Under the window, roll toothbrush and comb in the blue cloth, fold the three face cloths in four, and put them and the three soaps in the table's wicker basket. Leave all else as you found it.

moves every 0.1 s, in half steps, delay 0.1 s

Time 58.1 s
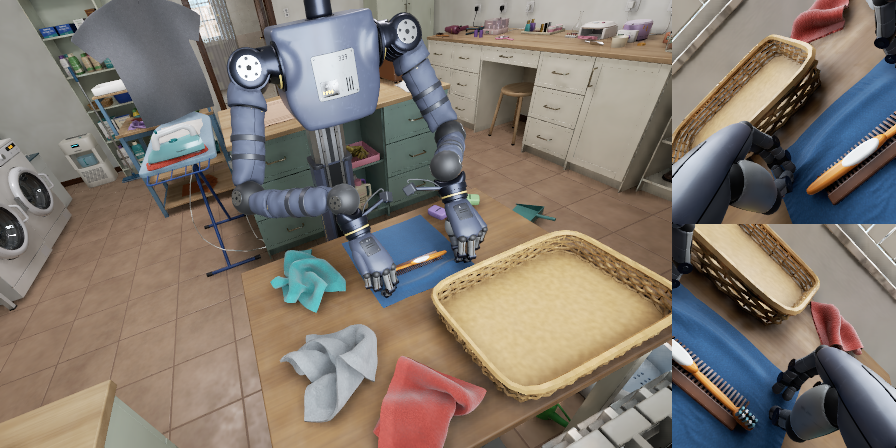C536 R506643376501600498548497413014t515534624i524562626m506562626r490540566l478539560e422608435 L554644394501600497478503597000t516454620i523443623m506444622r490460561l479460555e575609495

R500486504 L500484504t499515505i501495502m500494503r500500502l500500502
R500482504t500491500i500507500m500507500 L500482504502500500500t499522505i501487502m500487503l500500503
R498488504502500500500t500489500i500511500m500511500 L498490504t499522503i501484501m500485502r500500503
R496496504504500502500t501495500i500505500m500506500 L498498504504500502500t500509500i500494500m500494500r500500502l500500502
R498500504504500502500t500491500i500509500m500510500 L498500504t500510500i500491500m500491500r500500502l500500502
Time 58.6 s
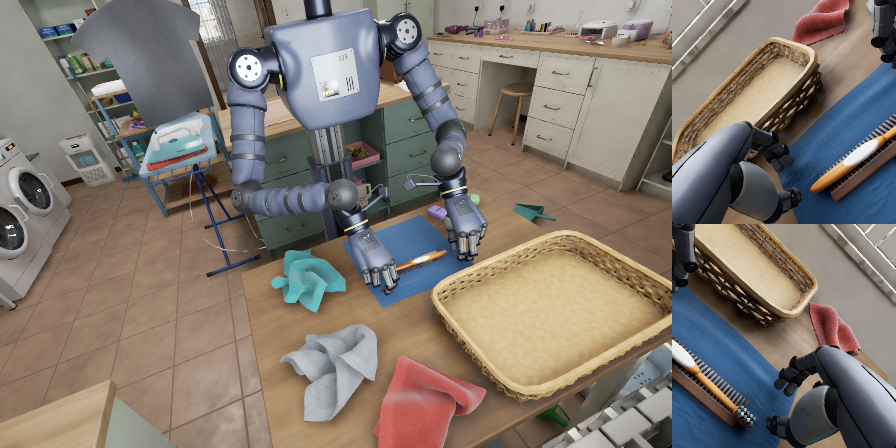C536 R505641377500600499548499413034t515522625i524571626m506571626r490540566l478539560e422607435 L554641396500600499478501597032t515476625i524429625m506429625r490460563l479461557e575609494

R498500504504500502500t500497500i500504500m500504500 L500500504504500500500t500504500i500497500m500497500r500500502
R498500504504500502500t500489500i500512500m500512500 L500500506504500500500t500512500i500488500m500489500r500500502
R496500504504500502500t500497500i500503500m500502500 L500500506504500500500t500505500i500496500m500496500l500500501
R496500504504500502500t500490499i500509499m500509499 L500498504504500500500t500511500i500489500m500489500
Rt500485499i500514499m500514499 L500498502504500500500t500516500i500485500m500484500
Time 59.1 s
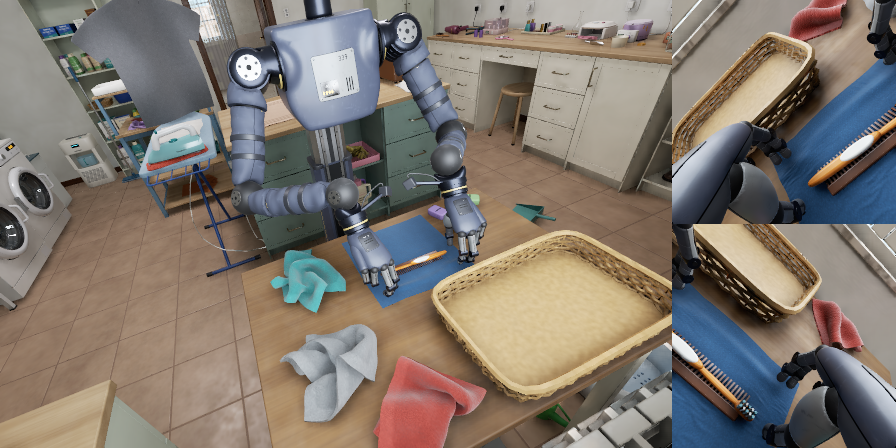C536 R504641378498600503548503413051t515514625i524580626m506580626r490540566l478539560e422607434 L554641397500600503478497597052t515487625i524420626m506420625r490460566l478461559e576609494

Rt501479500i500522500m500523500 L500500502t500522500i500477500m500477500
Rt501480499i500520499m500521500 Lt500520498m500480499
Rt500487498 Lm500488500
Li500497499m500495500
Li500496499
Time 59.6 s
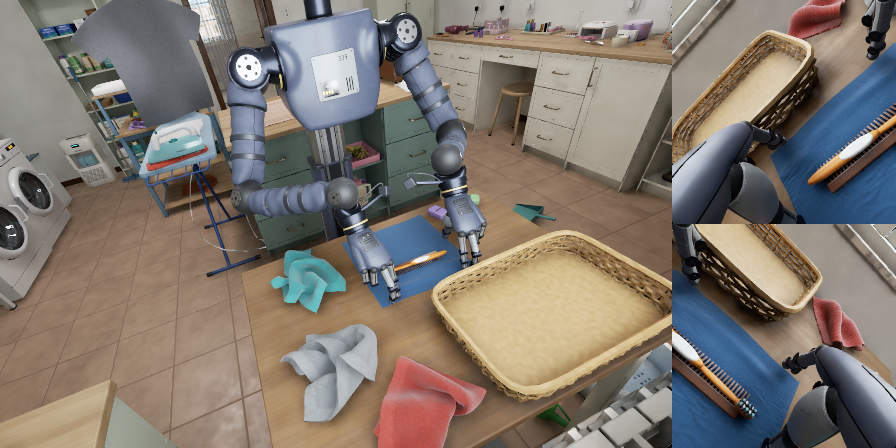C536 R504641378498600503548503413096t515489623i524603625m506606625r490540566l478539560e422607434 L554641397500600504478496597096t515511623i524398626m506394626r490460566l478461560e576609494

Ri500503499
R502502500 L498504496
R506506498 L495506492
R506510498 L494510494
R502512500 L498512498
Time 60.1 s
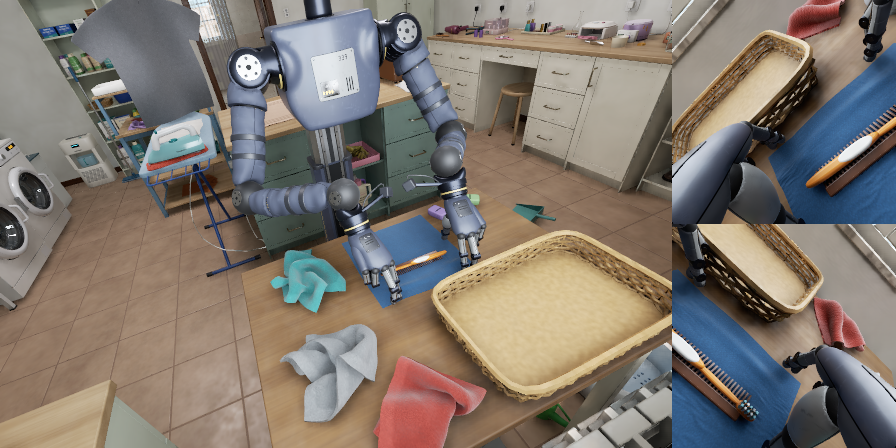C536 R505642378498600503548503413096t515488623i524605625m506606625r490540566l478539560e423607434 L553642396500600504478496597096t515512623i524394624m506394626r490460566l478461560e575609493

R500510502 L500510500
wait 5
R500502498
hold
hold
hold
